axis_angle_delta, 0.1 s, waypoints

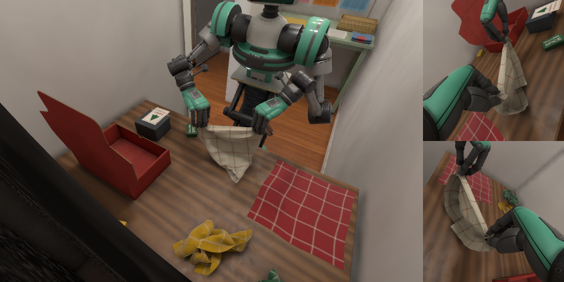R 522 -31 177, 6 14 -99, 37 92 15, 0, tips 13 41 124, 22 54 127, 4 52 126, -13 47 122, -28 49 109. L 436 156 178, 12 -9 -99, -77 61 -15, 0, tips 14 -38 125, 22 -51 126, 4 -51 127, -12 -47 122, -28 -49 109. Base. Camera 1049 300 694, -62 -34 -70, -51 86 4

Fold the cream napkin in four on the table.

right position: 2.0 -1.2 2.6; rotation: 0.39 -0.26 -0.88 3.1; thumb: 0.3 1.1 -0.4; index: -0.1 -1.0 -0.4; middle: 0.0 -0.3 -0.1; ring: 0.0 0.0 0.0; little: 0.0 0.1 0.0
left position: 0.1 -1.7 2.6; rotation: -0.14 -0.16 0.98 7.3; gripper: 0.0; thumb: 0.2 -1.4 -0.4; index: -0.1 0.9 -0.3; middle: 0.0 0.4 -0.2; ring: 0.0 0.0 0.0; little: 0.0 0.0 0.0
base: 0.0 -0.1 0.0
